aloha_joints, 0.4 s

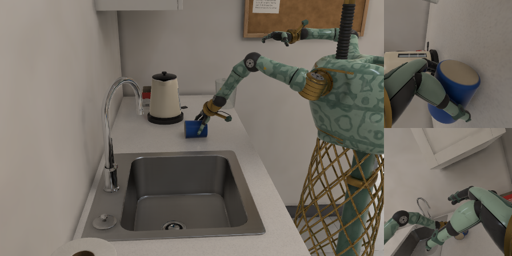R joints 145 60 46 104 15 -41 -10, 373 -77 1306, -35 90 -26, 90 40 18, 81, tips 13 -10 103, 18 89 104, 3 90 105. L joints 111 8 -6 79 -49 20 -6, 548 242 951, 33 37 -87, -75 67 0, 81, tips 13 11 103, 17 -86 105, 3 -83 105. Torso joints 780. Camera -435 1396 1566, 61 -70 -37, -75 -66 0
[1.940, 0.136, -0.112, 1.371, -0.860, 0.349, -0.111, 1.00, 0.013, 0.011, 0.103, 0.017, -0.086, 0.105, 0.003, -0.083, 0.105, 2.528, 1.046, 0.808, 1.818, 0.268, -0.711, -0.176, 1.00, 0.013, -0.010, 0.103, 0.018, 0.089, 0.104, 0.003, 0.090, 0.105, 0.780]

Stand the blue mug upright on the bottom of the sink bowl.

[1.935, 0.139, -0.108, 1.364, -0.866, 0.344, -0.108, 0.88, 0.013, -0.001, 0.106, 0.018, -0.082, 0.106, 0.003, -0.077, 0.105, 2.523, 1.043, 0.810, 1.812, 0.271, -0.714, -0.178, 1.00, 0.013, -0.010, 0.103, 0.018, 0.089, 0.104, 0.003, 0.090, 0.105, 0.780]
